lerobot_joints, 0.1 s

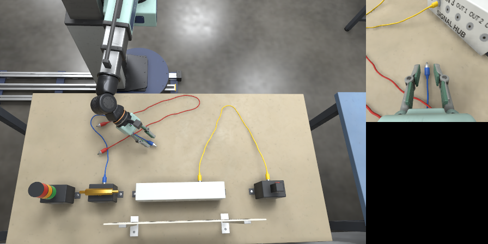R joints 97 84 73 73 48 -69 -79, 123 -685 45, 65 -38 -65, -50 -87 0, 32. Torso joints 623. Camera 189 -983 1073, 7 34 -94, 100 -2 6
{"j1.pos": 97.2, "j2.pos": 84.5, "j3.pos": 73.1, "j4.pos": 73.1, "j5.pos": 48.2, "j6.pos": -69.2, "j7.pos": -79.0, "grip.pos": 33, "t1.pos": 622.9}

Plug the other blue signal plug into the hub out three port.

{"j1.pos": 96.9, "j2.pos": 82.5, "j3.pos": 74.9, "j4.pos": 74.9, "j5.pos": 48.6, "j6.pos": -67.7, "j7.pos": -80.6, "grip.pos": 33, "t1.pos": 622.9}
